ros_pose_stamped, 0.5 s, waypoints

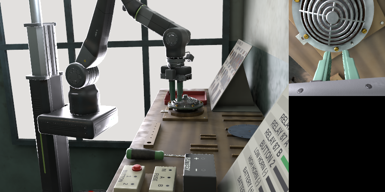R 545 -112 85, 0 -1 -100, 95 -30 0, 19. Base. Camera 893 -1253 378, -38 90 -23, 92 38 -4
pose: {position: {x: 0.5454, y: -0.1118, z: 0.0847}, orientation: {x: 0.806, y: 0.592, z: -0.001, w: 0.002}}
gripper: {position: 0.0194}
base: {forward: 0.0000, left: 0.0000, turn_left: 0.000}

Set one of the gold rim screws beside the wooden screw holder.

pose: {position: {x: 0.5454, y: -0.1119, z: 0.0689}, orientation: {x: 0.808, y: 0.590, z: 0.000, w: 0.001}}
base: {forward: 0.0001, left: -0.0001, turn_left: 0.000}
